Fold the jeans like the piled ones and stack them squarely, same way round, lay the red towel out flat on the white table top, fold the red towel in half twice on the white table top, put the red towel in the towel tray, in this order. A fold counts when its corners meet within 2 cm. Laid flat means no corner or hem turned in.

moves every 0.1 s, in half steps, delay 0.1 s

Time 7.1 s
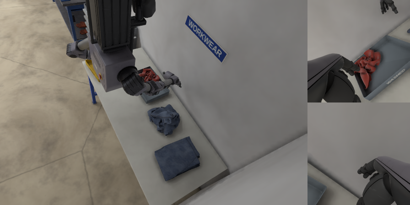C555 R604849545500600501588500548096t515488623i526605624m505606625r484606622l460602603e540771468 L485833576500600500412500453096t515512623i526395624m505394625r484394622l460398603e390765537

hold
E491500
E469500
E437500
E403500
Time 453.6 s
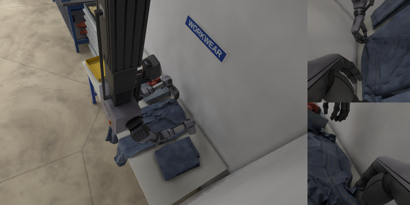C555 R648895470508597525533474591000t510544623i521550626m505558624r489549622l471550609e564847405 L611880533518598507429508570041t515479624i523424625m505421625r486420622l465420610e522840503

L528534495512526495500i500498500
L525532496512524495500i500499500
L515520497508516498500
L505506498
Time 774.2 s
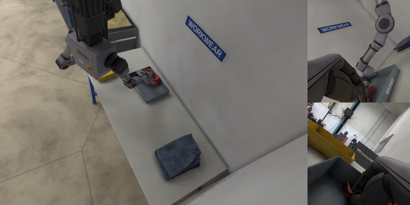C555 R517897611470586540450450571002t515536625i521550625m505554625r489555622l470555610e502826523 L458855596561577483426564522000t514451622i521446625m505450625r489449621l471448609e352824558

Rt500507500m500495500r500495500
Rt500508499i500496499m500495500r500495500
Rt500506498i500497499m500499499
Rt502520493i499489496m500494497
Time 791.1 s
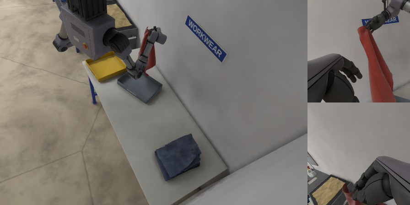C555 R535745602432547556564500577000t514542625i521550626m505549626r489548622l472549610e510778510 L463795614559576472420551467056t515489625i524418626m505417625r486417621l464417609e358778563

R498490504504500505500 L508482529479480506500
R499490506504500505500 L508480529479480506500
R499490506504500505500 L508482529479482506500
R498488504502500506500 L510482531479482506500
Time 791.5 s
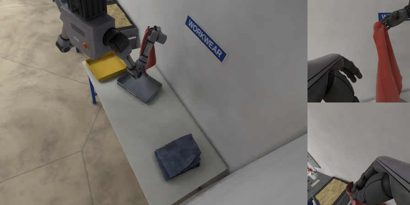C555 R534743603431543557564500577000t514542625i521550626m505549626r489548622l472549610e510778511 L465791620560574469424540449056t515489625i524418626m505417625r486417621l464417609e362780565

R498488504502500506500 L511480532479480506500
R498488504504500505500 L511480530479480506500
R498490504504500505500 L510482528479482506500
R498490504504500505500 L511482530479482506500
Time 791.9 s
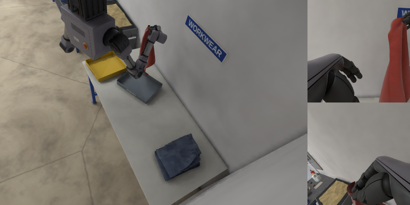C555 R533741604429540558563500577000t514542625i521551626m505550626r489548622l472549610e510778511 L468787626561572466431528434056t515489625i524418626m505417625r486417621l464417609e368782567

R499490506 L510482528481482505500
R500494503501500502500 L507488518488488504500
hold
hold
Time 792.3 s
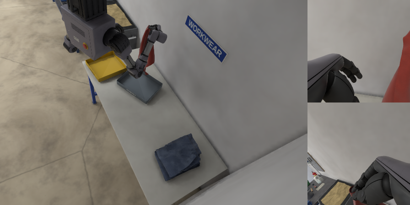C555 R533739605428537559563500577000t514542625i521550626m505550626r489548622l472549610e510778512 L469784631562570464437517424056t515489625i524418626m505417625r486417621l464417609e374783570

R500498500
hold
B498498499
B493493496
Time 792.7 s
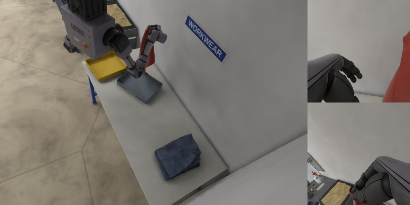C555 R533739605428537559563500577000t514542625i521551626m505550626r489548622l472549610e510778512 L469784631562570465437518424056t515489625i524418626m505417625r486417621l464417609e375783570

B487487492
B481481489
B475476486
B469472484
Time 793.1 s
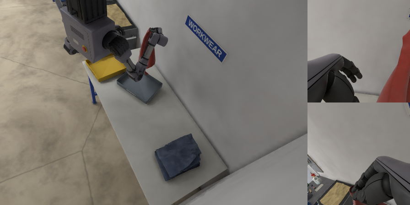C555 R536739594430537561565500576000t514542625i521550626m505550626r489548622l472549610e511778504 L473784621561570463435518426056t515489625i524418626m505417625r486417621l464417609e376783564

B464467481
B460462478
B456458475
B453456474
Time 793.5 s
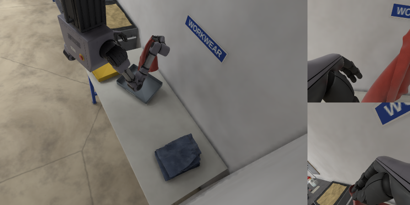C555 R541739567433537565570500572000t514542625i521550626m505549626r489549622l472549610e511778480 L480784598559570460431518430056t515489625i524418626m505417625r486417621l464417609e380783548

B451454473
B448452472
B446450471
B445449470
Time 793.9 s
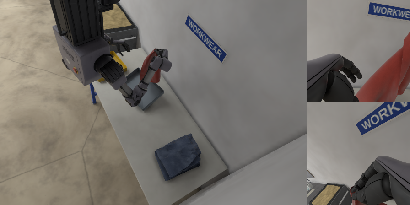C555 R546739529439537570575500566000t514542625i521551626m505549626r489549623l472549610e509778446 L487784565555570455425518436056t515489625i524418626m505417625r486417621l464417609e384783524

B445449470
B447451471
B448452472
B450454473
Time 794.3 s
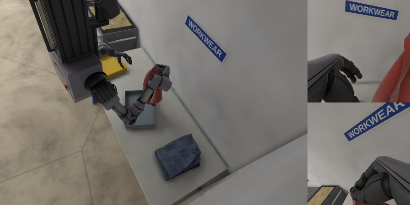C555 R547739488445537575580500559000t514542625i521551626m505549626r489548622l472549610e503778408 L492784529551570450420518442056t515489625i524418626m505417625r486417621l464417609e385783496

B453456474
B457459476
L502500501 B461463478
B466468481
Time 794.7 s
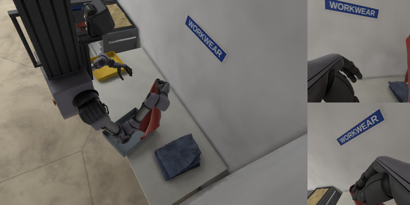C555 R546739453451537579585500553000t514542625i521551626m505549626r489548622l472549610e496778376 L494784498547570447416518448056t515489625i524418626m505417625r486417621l464417609e385783473

B471473484
B476477487
B482483490
B489489494
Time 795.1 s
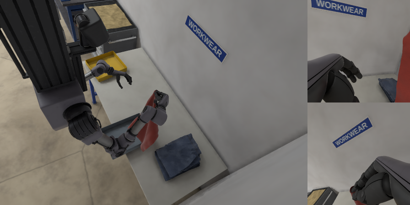C555 R544739430454537581587500549000t514542625i521551626m505549626r489547622l472549610e489778352 L493784478545570445414517452056t515489625i524418626m505417625r486417621l464417609e384783455

B495494497
hold
hold
hold
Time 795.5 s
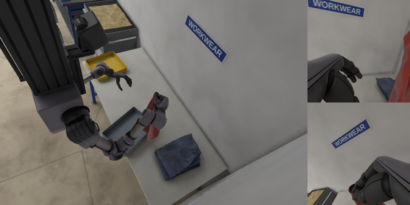C555 R544739428455537581587500549000t514542625i521551626m505549626r489548622l472549610e488778350 L494784476545570444414518453056t515489625i524418626m505417625r486417621l464417609e384783453

hold
hold
R495520509502500501500 L508496502499500502500
R489542519503500502500 L517492503500500504500
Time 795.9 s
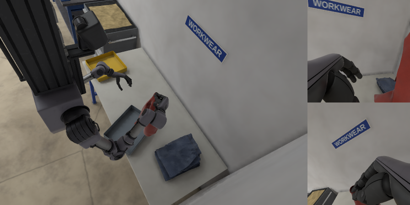C555 R544739428455537581587500549000t514542625i521551626m505549626r489547622l472549610e488778350 L494784476544570444414517453056t515489625i524418626m505417625r486417621l464417609e384783454

R486552524505500503500 L520488505499500506500
R487550523505500503500 L520488505499500506500
R487550523507500504500 L522490506499500506500
R485550522505502503500 L523490504500500504500
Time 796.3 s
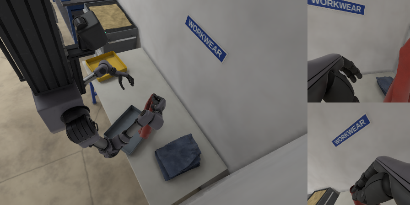C555 R541750433454533582587500549000t514542625i521551626m505549626r489547622l472549610e479781354 L498782477542571444413513453056t515489625i524418626m505417625r486417621l464417609e391784453

R485550522504502505500 L521488503500500504500
R487550523504500505500 L520488505499500506500
R487552523505500503500 L522488506499500506500
R488548521505500503500 L523488504500500504500
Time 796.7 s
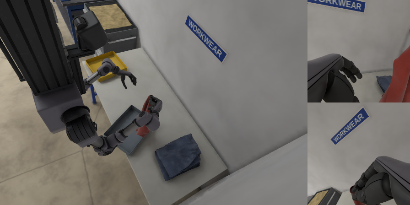C555 R538760438453528584587500549000t514542625i521551626m505549626r489547622l472549610e470783358 L502779477539572443412510453056t515489625i524418626m505417625r486417621l464417609e400785453

R485550522505500503500 L520490505500500504500
R487548523505500503500 L520490505499500506500
R487550523505502503500 L520488505499500506500
R488550521505502503500 L521488503499500506500
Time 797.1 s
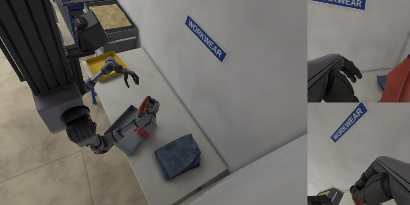C555 R535770443452524585587500549000t514542625i521551626m505549626r489547622l472549610e464783360 L507777478536574443412506453056t515489625i524418626m505417625r486417621l464417609e408784453

R488550521505500503500 L521490503
R487552523505500503500 L520488505500498504500
R487550523505500503500 L520488505499498506500
R488546521505500503500 L521488503499500506500
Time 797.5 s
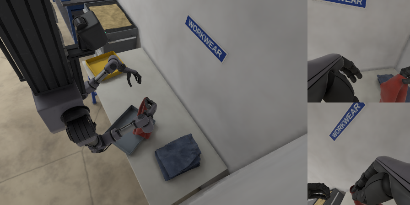C555 R532782448452519586587500549000t514542625i521551626m505549626r489547622l472549610e459783362 L512775479533574442412501452056t515489625i524418626m505417625r486417621l464417609e418782453

R492530514
L503498502
hold
hold
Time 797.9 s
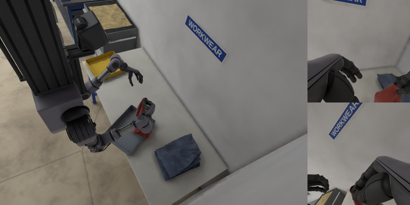C555 R531786450452517586587499549000t514542625i521551626m505549626r489547622l472549610e458783362 L513774479532575442412500452056t515489625i524418626m505417625r486417621l464417609e421782454

hold
hold
hold
hold
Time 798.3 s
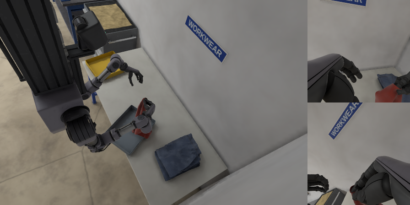C555 R531786450452518586587500549000t514542625i521551626m505549626r489547622l472549610e458783362 L513774479532575442412500452056t515489625i524418626m505417625r486417621l464417609e421782454

hold
hold
L502500501
hold
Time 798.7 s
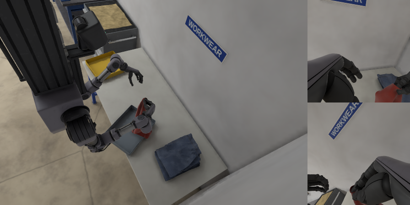C555 R531786450452518586587500549000t514542625i521551626m505549626r489547622l472549610e458783362 L513774479532575442412500452056t515489625i524418626m505417625r486417621l464417609e421782454

hold
hold
hold
hold
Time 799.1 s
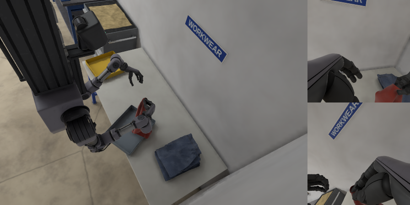C555 R531786450452518586587500549000t514542625i521551626m505549626r489547622l472549610e458783362 L513774479532575442412500452056t515489625i524418626m505417625r486417621l464417609e421782454

hold
hold
hold
hold
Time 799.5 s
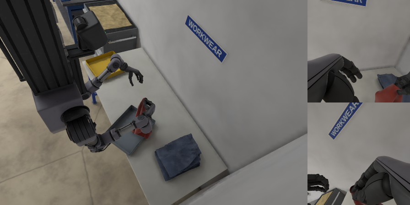C555 R531786450452518586587500549000t514542625i521551626m505549626r489547622l472549610e458783362 L513774479532575442412500452056t515489625i524418626m505417625r486417621l464417609e421782454

hold
hold
hold
hold
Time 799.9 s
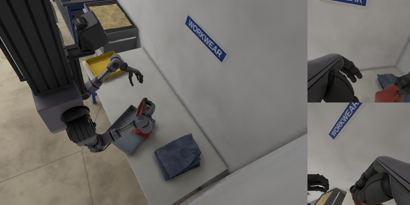C555 R531786450452518586587500549000t514542625i521551626m505549626r489547622l472549610e458783362 L513774479532575442412500452056t515489625i524418626m505417625r486417621l464417609e421782454

hold
hold
hold
hold
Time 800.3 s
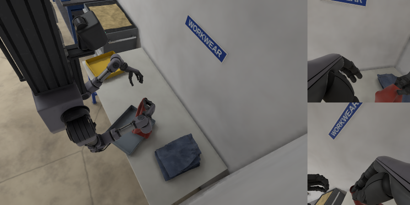C555 R531786450452518586587500549000t514542625i521551626m505549626r489547622l472549610e458783362 L513774479532575442412500452056t515489625i524418626m505417625r486417621l464417609e421782454

hold
hold
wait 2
L500502500
R500498500 L500506500
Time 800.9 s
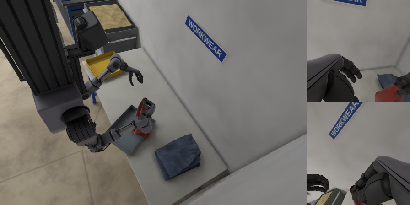C555 R531786450452518586587500549000t514542625i521551626m505549626r489547622l472549610e458783362 L513774479532575442412500452056t515489625i524418626m505417625r486417621l464417609e421782454

Re500514504 L500514500e497514501
Re499524506 L500524500e499526502
Re500532509 L500530500e501534503
Re500532509 L500530500e499534502
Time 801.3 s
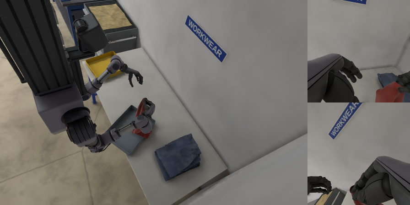C555 R531786450452518586587500549000t514542625i521551626m505549626r489547622l472549610e458786363 L513778479532575442412500452056t515489625i524418626m505417625r486417621l464417609e421784454

R502500501502500501500e500530509 L500530500e499532502
Re501524507 L500524500e500526500
R500500500 L500516500
hold
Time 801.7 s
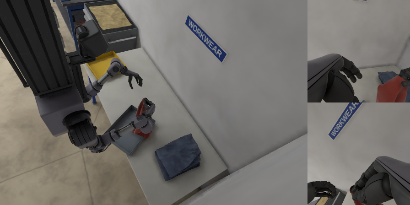C555 R531786450452517586587500549000t514542625i521551626m505549626r489547622l472549610e458792365 L513783480532575442412500452056t515489625i524418626m505417625r486417621l464417609e421791454

hold
hold
R500500500
hold
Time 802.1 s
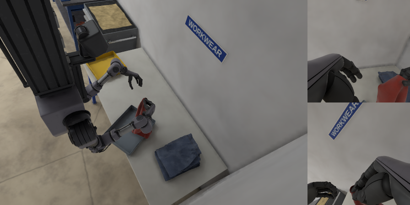C555 R531786450452517586587500549000t514542625i521551626m505549626r489547622l472549610e458792365 L513784480532575442412500452056t515489625i524418626m505417625r486417621l464417609e421791454

Lt500498500l500501500
L494514499504508500500t500497500r500502500l500502500
L486536497514520499500t501493500i500502500m500501500
L478554494519526499500t500499500i500501500m500502500
L476558493522530498500t500498500i500502500r500501500
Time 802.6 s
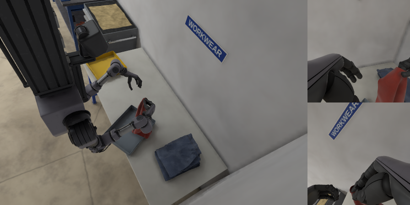C555 R531786450452517586587500549000t514542625i521551626m505549626r489547622l472549610e458792365 L511789479527578444408504461051t515484625i524419626m505417625r486419621l465419609e419792454

L479556493522530498500t500503500m500502500
L478556494523530499500
L476556493522530498500
L476556493521530500500
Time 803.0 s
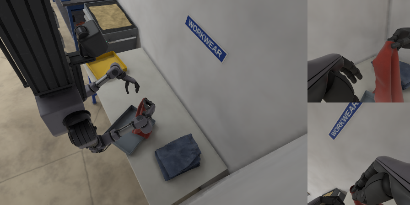C555 R531786450452517586587500549000t514542625i521551626m505549626r489547622l472549610e458792365 L506801478517587453402509482051t515486625i523420626m505419625r486419621l465419609e413793454

L477556492521530500500
L480554491522530498500
L477554492522530498500
L474556492523530499500
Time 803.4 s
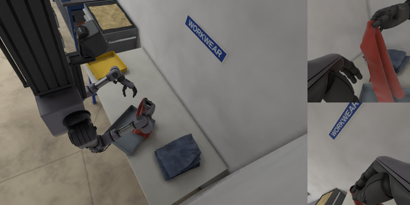C555 R531786450452517586587500549000t514542625i521551626m505549626r489547622l472549610e458792365 L501813477508593464401511505052t515487625i523420626m505419625r486419621l465419609e410793453

L474556492523530499500
L477558492521530500500
L475558491521530500500
L477556492522528498500
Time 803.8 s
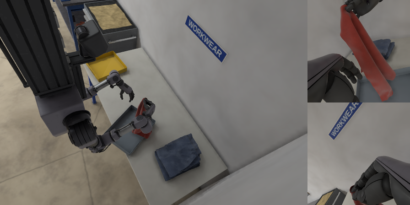C555 R531786450452517586587500549000t514542625i521550626m505549626r489547622l472549610e458792365 L496825476502597478405509529052t515487625i523420626m505419625r486419621l465419609e408794450

L476556489523528499500
L476560489523530499500
L478562490521528500500
L478566490516524500500
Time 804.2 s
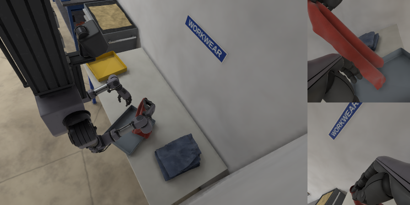C555 R531786450452517586587500549000t514542625i521550626m505549626r489547622l472549610e458792365 L490837474500600493413504549052t515487625i523420626m505420625r486419621l465419609e407795445

L480576486512516500500
L482592483
L486598480
L488600481
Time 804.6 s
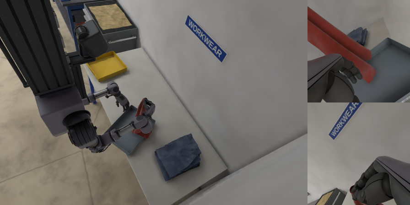C555 R531786450452517586587500549000t514542625i521550626m505549626r489547622l472549610e458792365 L487855472500600500418500557052t515487625i523420626m505420625r486419621l465419609e405795441

L488598481
L488600481
L492572486
L497532494
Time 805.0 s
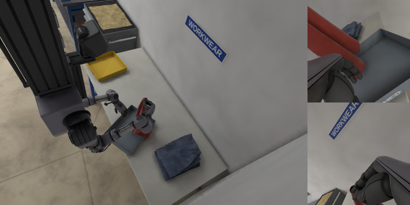C555 R531786450452517586587500549000t514542625i521550626m505549626r489547622l472549610e458792365 L484876468500600500418500557052t515487625i523420626m505420625r486419621l465419609e407795441

L500506500
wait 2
Lt500498500i500503500m500502500r500502500l501503500
L500504500t500495500i499506500m500505500r500505500l501506500
L500510500m500505500
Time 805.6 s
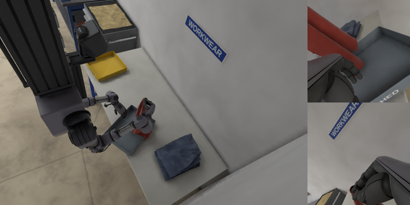C555 R531786450452517586587500549000t514542625i521550626m505549626r489547622l472549610e458792365 L484878467500600500418500557051t515486625i523420626m505420625r486420621l465420609e407795441

L502512501t500499500i500502500m500501500r500504500
L502512501t500491499i500506499m500502500
L499512502t500499500i500501500
L499512502t500495499i500502499r500501500
